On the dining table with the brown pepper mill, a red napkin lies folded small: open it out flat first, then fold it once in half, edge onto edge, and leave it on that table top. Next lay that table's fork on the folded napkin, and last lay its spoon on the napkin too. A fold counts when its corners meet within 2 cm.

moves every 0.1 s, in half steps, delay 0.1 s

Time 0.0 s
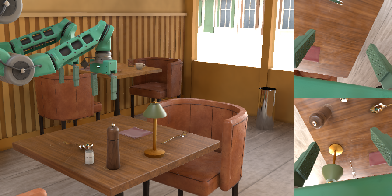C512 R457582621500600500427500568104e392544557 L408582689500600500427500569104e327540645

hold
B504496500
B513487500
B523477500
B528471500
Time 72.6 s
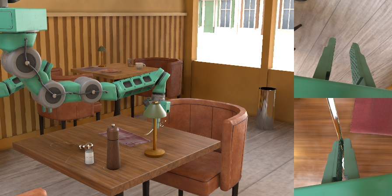C512 R507636681492599485410499543006e436578634 L363637754500600500407500537028e307590680

R438498536502434499500
R438500536500434497500
R436504535499434498500e454542500 Le500498500
R438508536497434500500
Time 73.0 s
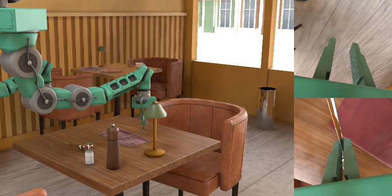C512 R494635688501599485400501496006e425586633 L363637754500600500407500537028e307590680

R440522537496434498500
R444536534494438499500
R451552527494450499500
R463554521497462500500
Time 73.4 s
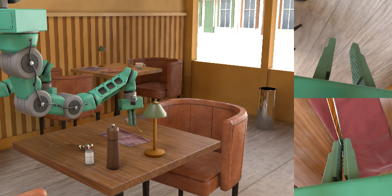C512 R481639696510598485414501450006e416595633 L363637754500600500407500537028e307590680

R479548512497476500500
R492536506
R498522504500498500500
R500514500
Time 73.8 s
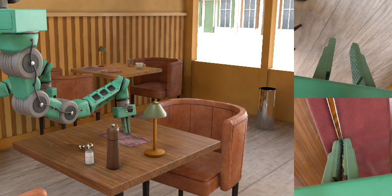C512 R475649699513598485425500434006e412600633 L363637754500600500407500537028e307590680

R500506500
hold
hold
R500498500500500500510
R500498500500500500520
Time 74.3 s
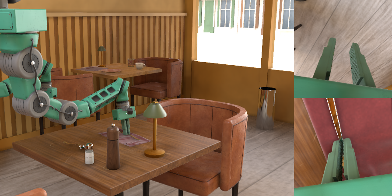C512 R475651699513598485425500434006e412600633 L363637754500600500407500537028e307590680

R500498500
R500496500500500500521
R500494500
R500492500
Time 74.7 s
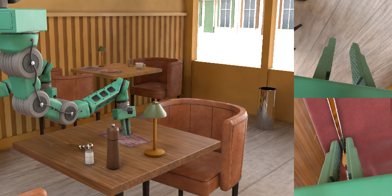C512 R475651699513598485425500434017e412600633 L363637754500600500407500537028e307590680

R500482500
R498468501
R492450496
R478442486501498502500
